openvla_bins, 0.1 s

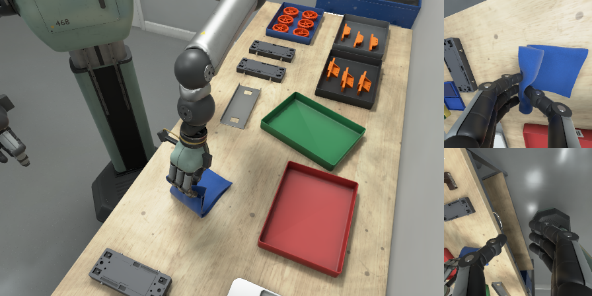R -467 16 734, 14 70 70, -80 -34 50, 38, tips 0 -29 145, 23 27 146, 0 27 147, -23 27 147. L -84 96 800, -14 77 63, 60 -44 67, 6, tips 0 20 145, 23 -1 146, 0 -4 148, -23 -2 145. Camera 775, 0 -64 -77

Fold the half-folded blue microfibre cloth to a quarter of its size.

128 128 128 128 128 128 78 128 128 128 128 128 128 128 128 128 128 128 128 134 125 140 119 122 132 0 128 128 128 128 128 128 128 128 128 128 128 128
